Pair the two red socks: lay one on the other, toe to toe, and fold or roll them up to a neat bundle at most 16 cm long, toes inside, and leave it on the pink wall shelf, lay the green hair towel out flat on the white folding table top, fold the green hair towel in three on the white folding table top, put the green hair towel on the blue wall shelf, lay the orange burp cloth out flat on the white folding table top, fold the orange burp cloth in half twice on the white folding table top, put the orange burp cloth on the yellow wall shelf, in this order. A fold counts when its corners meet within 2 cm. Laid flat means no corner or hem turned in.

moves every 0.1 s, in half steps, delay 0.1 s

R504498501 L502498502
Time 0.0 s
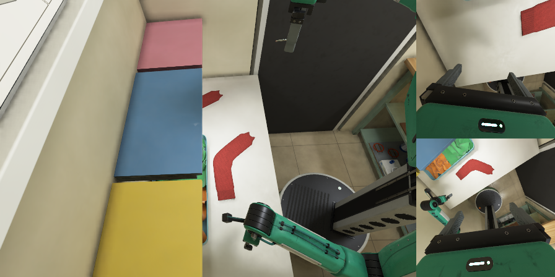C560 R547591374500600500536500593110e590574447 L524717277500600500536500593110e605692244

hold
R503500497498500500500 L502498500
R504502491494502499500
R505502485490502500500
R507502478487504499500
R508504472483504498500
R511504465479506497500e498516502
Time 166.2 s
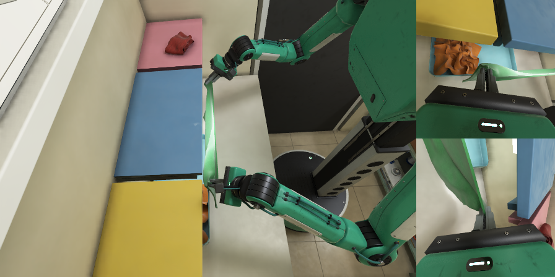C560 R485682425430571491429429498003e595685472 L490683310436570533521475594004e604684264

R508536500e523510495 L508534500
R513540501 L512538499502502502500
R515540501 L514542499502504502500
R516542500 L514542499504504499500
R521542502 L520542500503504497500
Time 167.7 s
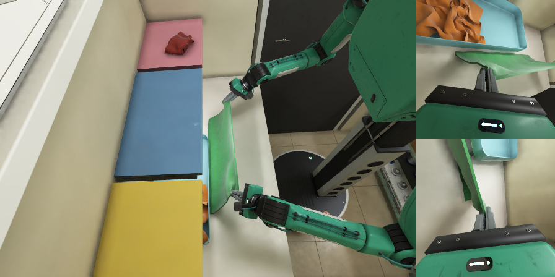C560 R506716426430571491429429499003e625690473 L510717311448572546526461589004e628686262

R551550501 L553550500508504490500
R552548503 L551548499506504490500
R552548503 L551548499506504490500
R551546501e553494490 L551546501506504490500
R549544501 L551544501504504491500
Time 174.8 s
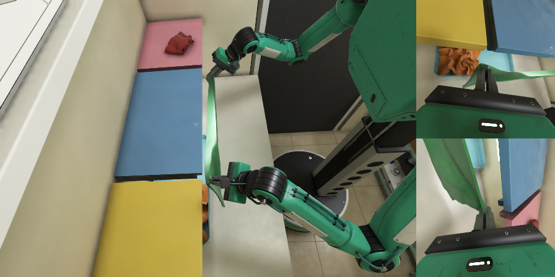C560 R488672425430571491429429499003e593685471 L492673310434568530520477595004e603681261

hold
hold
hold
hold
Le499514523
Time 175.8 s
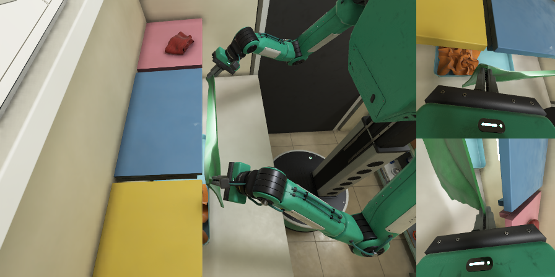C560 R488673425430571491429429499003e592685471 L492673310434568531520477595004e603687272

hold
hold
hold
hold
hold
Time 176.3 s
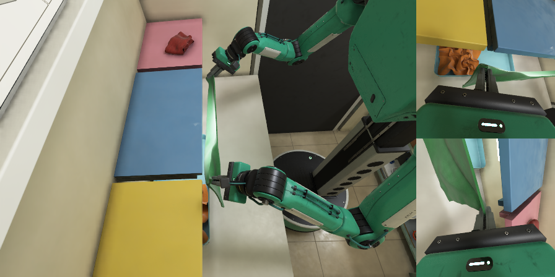C560 R488673425430571491429429498003e592685471 L492673310433568530520477595004e603688275

hold
hold
hold
hold
hold
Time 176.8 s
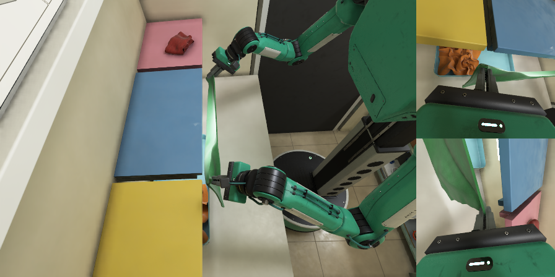C560 R488673425430571491429429499003e592685471 L492673310433568530520477595004e603688275

hold
hold
hold
R537512502 L537512500
R572526502 L572526502
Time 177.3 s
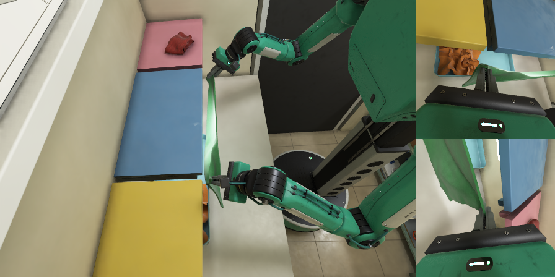C560 R488673425430571491429429499003e592685471 L492673310433568530520477595004e603688275

R595530501 L599530503e600516498
R589522503 L592524500
R531518501 L531520499
R461516500e477502487 L461516498
R406512500 L405510499
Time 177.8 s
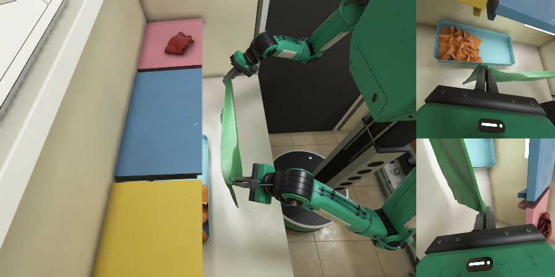C560 R506678426429570491430429499003e609687476 L510679311433568530520478595004e622691274

R398508500 L399508496
R463516500 L465516498
R539536502 L539536500
R562576501e583518504 L560574501502502498500e569514505
R539614502 L539614502504504489500
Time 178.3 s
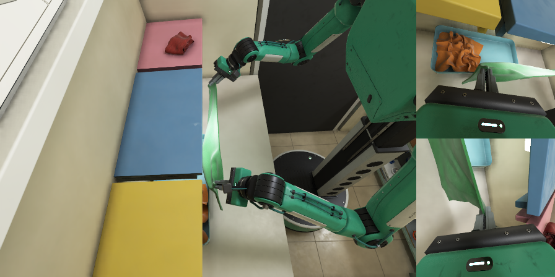C560 R491685425430571491429430499003e603687473 L496686310434569530520477595004e614691275

R539640500 L539638502505506485500
R562638501e608508496 L564638500504506483500
R586614501 L586612499507504484500
R597588501 L595586501507504484500
R594576500 L593574502507506484500e567492495
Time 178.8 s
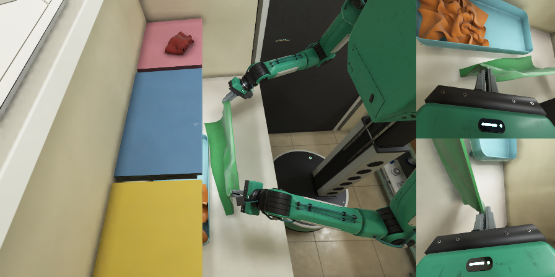C560 R507717426430571491429430499003e628690473 L511717311444574536520470593004e633692276

R586578501 L586574501507506484500
R582578500 L582578500507504484500
R584578500 L584578498507504484500
R586578501e583484477 L585578497509504484500
R586576501 L586576499509504484500
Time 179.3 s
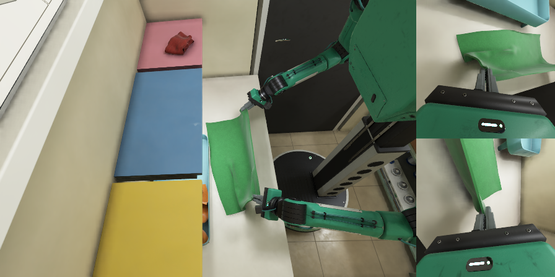C560 R529737426430571491429429499003e651687472 L534737311456579543520462590004e650689274

R582572502 L582574500509504484500
R572562502 L572564500507504484500
R544538503 L543540501507504484500e506496499
R516514500 L516514500507502484500
L500500500506502490500
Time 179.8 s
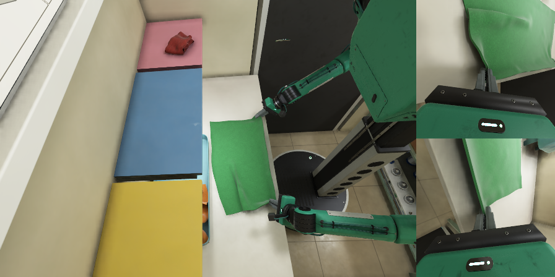C560 R548753427430570491429429499003e667683466 L552754311469581550517453587004e658686273

L500498500
hold
hold
hold
hold
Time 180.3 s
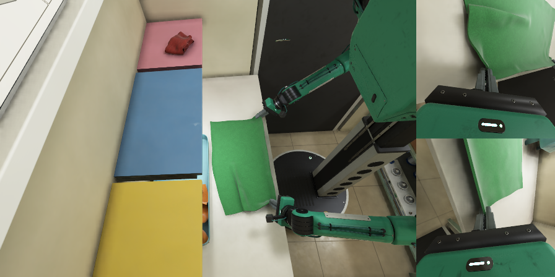C560 R548754427430571491429429499003e667683465 L552754311472581552515450585004e656686272

R504502501 L506502499502500498500
R508506500 L510506500503500495500
R512508499 L514508499503500495500
R514506499 L516506498503500495500
R515508501 L516508498503502495500
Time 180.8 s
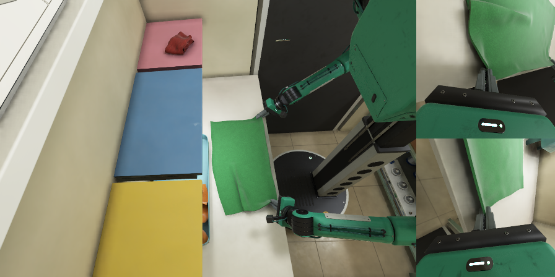C560 R549755426430571491429429498003e668682465 L554755311474581553514449585004e657686272

R513508501 L514508499503502495500
hold
L504500499502500498500
hold
hold
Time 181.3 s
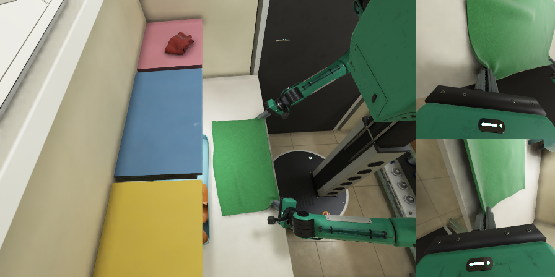C560 R551756426430571491429429499003e669682464 L556757311477580555513447583004e657685271

R500496500500500500514 L501496504502500500514
R496494501500500500515 L501494506
R496494501 L500498500
R498494500 L500496500
R510494500 L500494492
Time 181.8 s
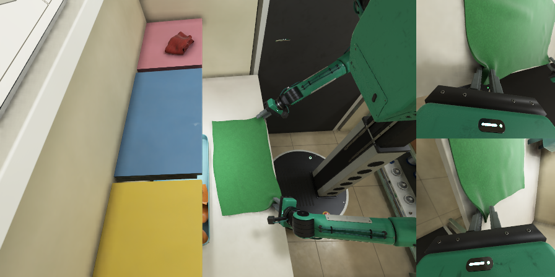C560 R551756427430571491429429499018e669682465 L556756312478580556513446583018e657685271

R523494501500500502503 L500494482
R536494504 L502494471
R542494505 L502494463500500500504
R540494503 L502494461
R529494502500500498505 L501494467498500500503
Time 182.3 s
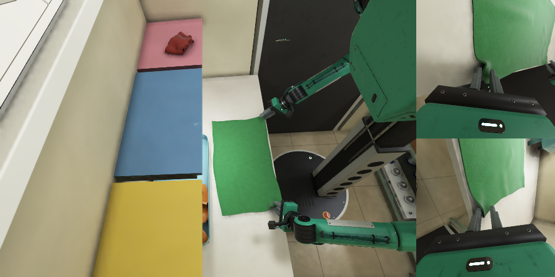C560 R557754427429570491430429498021e675679464 L556755306478580556513446583022e657684268

R518492500498506492500 L497490476490498502500
R508488500498512484503 L492486481482496504504
R502480498500514480500 L486480485479494505500
R501474496500514480503 L483474487478492503503
R501470494500514480500 L477468489478492503500
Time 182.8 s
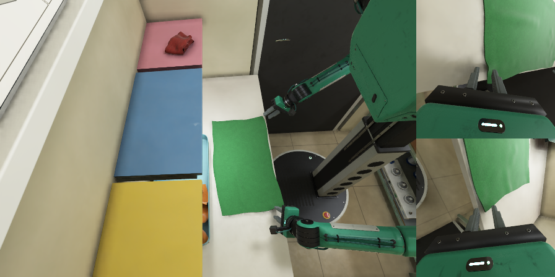C560 R561751427436577495423436504029e677678464 L555752299475585547512455588029e658682265

R502466491500514480504e490516474 L471464490478492503504
R501462487500516480500 L468460493479494505500
R501460487498514480500 L469460497479494505500
R500474492499508486500 L479474498486496501500
hold
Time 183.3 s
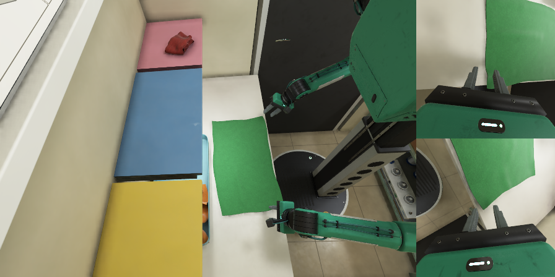C560 R562742424451587502414451515036e674682458 L547743297470591528507473596036e655684266

hold
hold
L502498502
hold
hold
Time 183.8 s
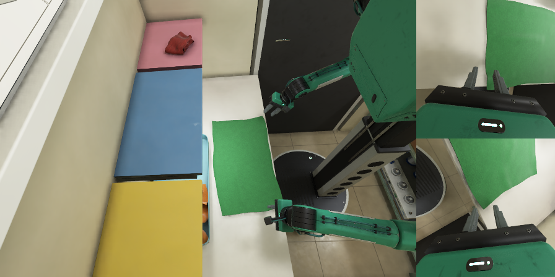C560 R561741424453588503413453515036e673682457 L546742297470592526506475597036e654684267

L501500504
hold
hold
hold
R501496487496510499500 L461498509496498501500
R501492475493520497500 L420500516492496500500e421532532
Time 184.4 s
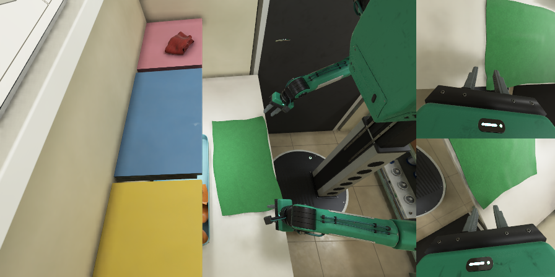C560 R561741424453588503413453516036e673682457 L546742297470592525506475597036e654684267

R497492470491524496500 L398500519490494500500
R495494470490522494500 L404502519491494498505
R500496471490522494500 L412504520491496498500
R502494471491522496504 L420504520490496500500
R502492471491522496500 L428506516490494500497
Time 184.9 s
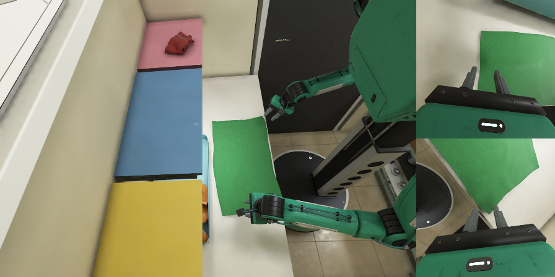C560 R561740416458591504416459537036e673685443 L521743302470594517502483599041e631691275

R502492471491522496500 L436506514490494500500
R502492473490524494497 L445508512490494500500
R500494473491524496500 L454510512490494500500
R500492471491522496500 L463510510491494498500
R502494471493522495500 L471510508492496500500
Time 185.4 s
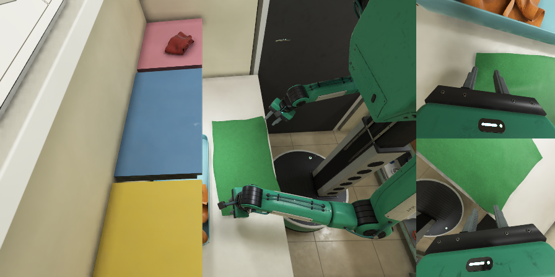C560 R561738409463593505425466557037e672685428 L506746305470595507496492600038e615693282

R502492471490522494500e487502462 L480516504492496500505
R500492471491522496500e482508485 L484520503494498499500
R500492471491522496505e479510498 L489526505496498499500
R502494471490522494500e480510500 L491528504496498499497
R502494473490522494500e480510500 L495528503496498499500
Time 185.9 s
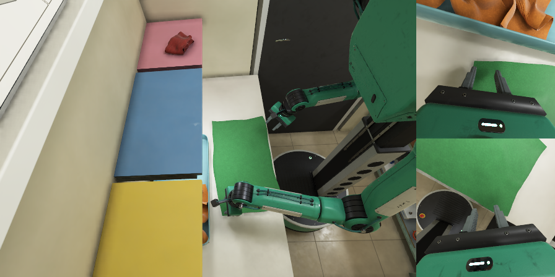C560 R561737401468595505437475573042e669686420 L501752306471596501494497600042e608693286

R502494473491522496500e480510502 L497526503496500499500
R500494471491522496500e478510503 L500520502498500498500
R500494471491522496500e476512501 L500514502
R500494471490522494500e476512501 L502510500
R502492471490522494503e477510499 L500506502
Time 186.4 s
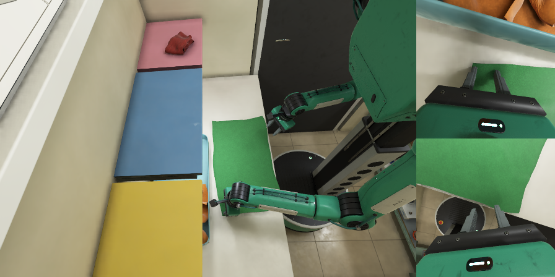C560 R561736393473596503452484586042e664689420 L500758306473596498493500600040e605693288

R500492471491522496500 L498504500
R500494473491520496500e486502483 L494504501
R500496484493514497495 L490504500
R501498494498506498500 L486504501
L482504500
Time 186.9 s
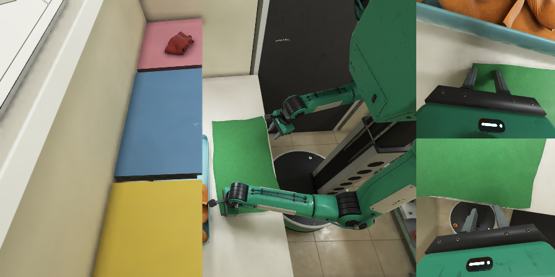C560 R561734387477597501466491594040e660690418 L498758306472596498493500600040e604693289

R500498502 L480504500
L480504500
L482504502
L486502501
L490504502
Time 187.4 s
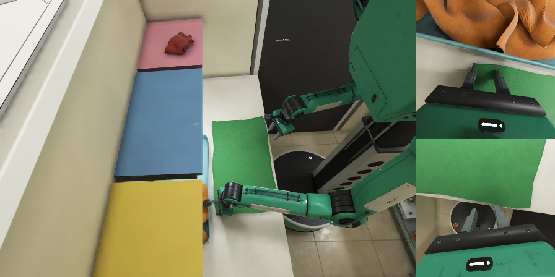C560 R560734387477597501466491594040e660690417 L493758307472596498493500600040e599692290

hold
L502502500
L502500500
L502496502
L504488501
L504480501
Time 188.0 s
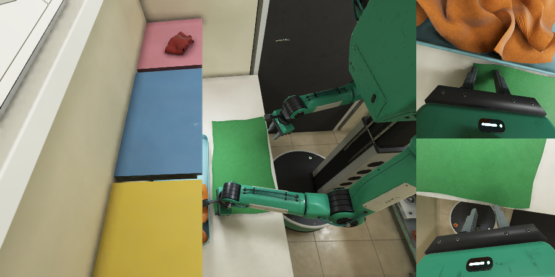C560 R560734387477597501466491594040e660690417 L492757307472596498493500600040e597691291

L504470499
L504468501
L504478501
hold
hold
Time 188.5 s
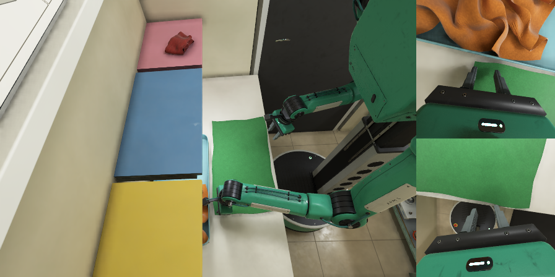C560 R560734387477597501466491594040e660690417 L492752307472596498493500600040e598691289

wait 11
R502502502 L502496502
R502508502e495512505 Le500508500
R502516502e495522505 Le500518498
R500524502e497530503 Le499528496
R500530500e498534498 L500496500e497532495
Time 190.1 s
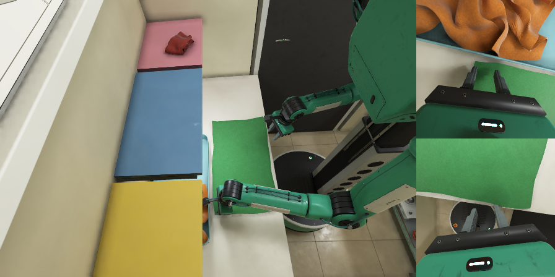C560 R560736387477597501466491594040e660692418 L492752307472596499493500600040e599693289

R502536500e498538500 Le497536495
R502536502e498540500 Le497536495
R502534502e498538500 Le495534497
R502530502e498532498 L502498502e495530497
R502526502e498526498 L502500502e496524499
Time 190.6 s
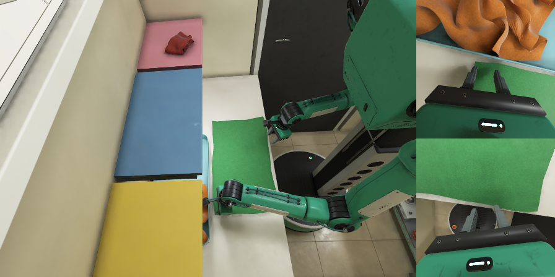C560 R560745387477597501466491594040e660701418 L492751306472596499493500600040e598702288

R502518502
hold
hold
hold
hold
